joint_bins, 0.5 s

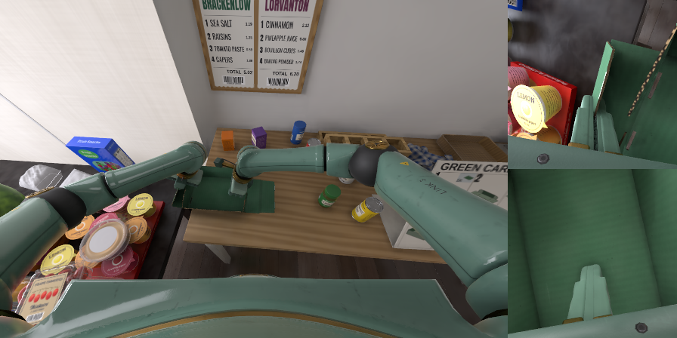R joints 71 6 -102 77 90 -58 3, 430 84 16, 3 37 -93, 100 -6 0, 0. L joints 52 35 -72 95 89 -138 102, 441 280 39, 3 49 -87, -5 -87 -50, 1. Torso joints 383. Base. Head 0 54. Camera 122 0 590, 58 0 -81, 0 -100 0

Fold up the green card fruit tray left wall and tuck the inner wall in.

128 128 128 128 128 128 128 0 122 145 153 146 138 152 101 0 128 128 128 128 128 128
